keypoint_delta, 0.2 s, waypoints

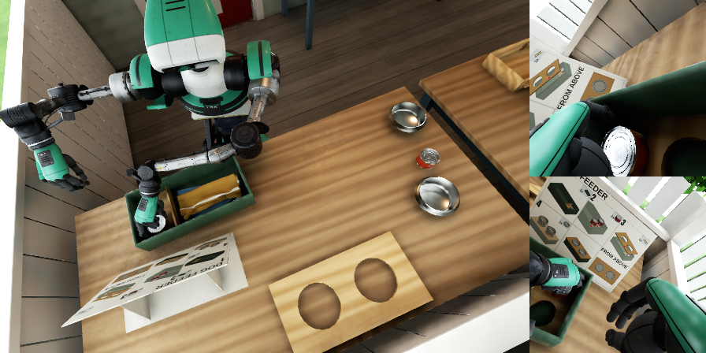R -623 665 329, 0 100 0, 30 0 -95, 6, tips 15 36 124, 24 58 125, 6 57 125, -10 40 66, -22 39 60. L -481 884 245, 12 96 -25, 44 17 88, 60, tips 13 -7 124, 24 -82 125, 6 -82 125, -10 -42 56, -22 -42 51. Base. Camera 1733, -9 90 43, 100 10 0

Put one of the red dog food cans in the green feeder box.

R500499500499501504502501496t500500499i500500499m500501500l500500500 L500502501502500504498499496t502503500i500499500m500500500r500500500l501501500 B500500500
